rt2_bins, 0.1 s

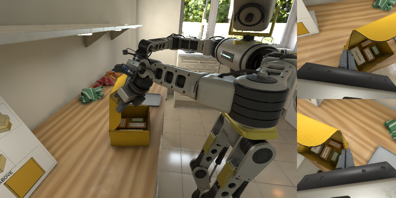R 541 -136 193, 44 28 -85, 59 -80 4, 2. L 538 156 192, 51 -34 -79, -60 -80 -4, 2. Base. Camera 448 740 487, -2 -92 -40, -100 1 2

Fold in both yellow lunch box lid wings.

0 126 131 128 129 127 114 254 126 125 128 127 127 142 254 128 128 128
